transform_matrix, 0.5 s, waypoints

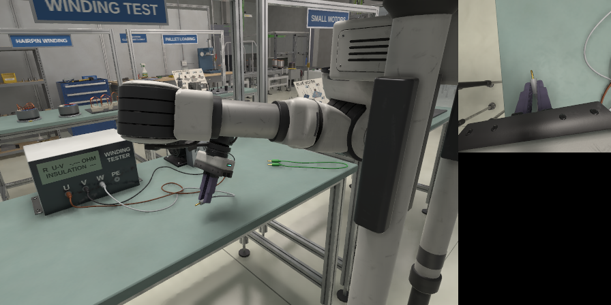R 576 129 67, -5 42 -90, 99 10 -1, 11. Base. Camera -5 483 442, 75 -57 -34, -62 -78 -5
matrix: -0.090 0.995 -0.049 0.576 0.900 0.103 0.423 0.129 0.426 -0.006 -0.905 0.067; gripper: 0.011
base: 0.000 0.000 0.000

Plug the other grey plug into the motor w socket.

matrix: 0.368 0.915 0.166 0.686 0.829 -0.404 0.387 0.065 0.422 -0.005 -0.907 0.088; gripper: 0.000
